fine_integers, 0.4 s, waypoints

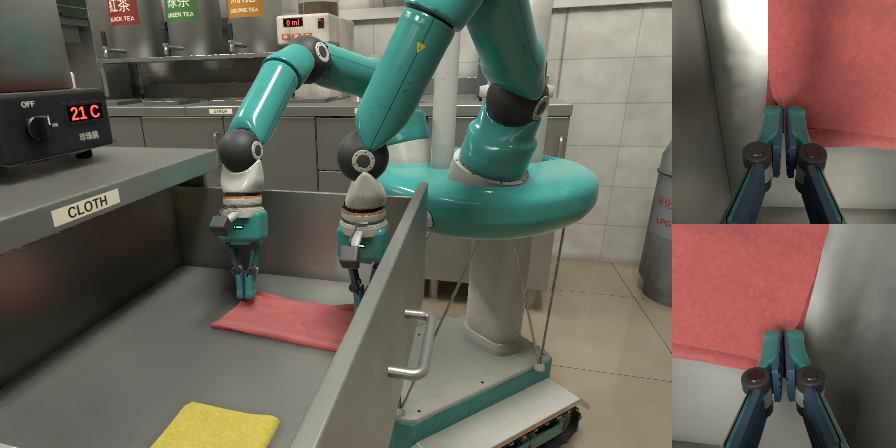R 588 119 638, 11 18 -98, 81 -59 -2, 1. L 449 275 640, 0 0 -100, 70 -71 0, 2. Camera 781 811 990, -45 -83 -32, -88 48 -3
58845,11859,63771,-26881,-13652,-2773,140,44903,27482,63996,-29044,-11970,0,162

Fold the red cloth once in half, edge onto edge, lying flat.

58753,11817,63152,-26890,-13680,-2863,0,44871,27366,63403,-29045,-11970,-8,1
